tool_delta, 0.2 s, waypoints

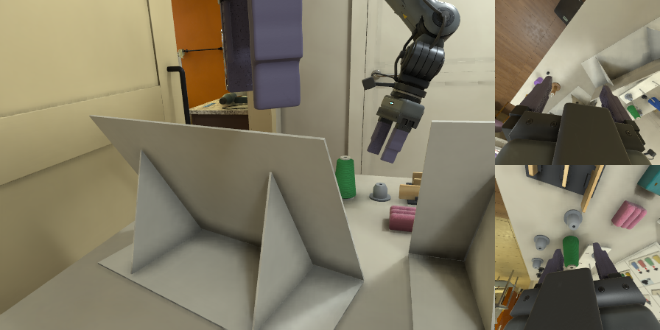R 287 243 770, -37 93 -4, 11 0 -99, 58. L 5 25 275, 0 100 0, -21 0 98, 94. Base. Camera 355, -2 31 95, 100 6 0

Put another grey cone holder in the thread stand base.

R518498525503500506500 L500500500 B500500500
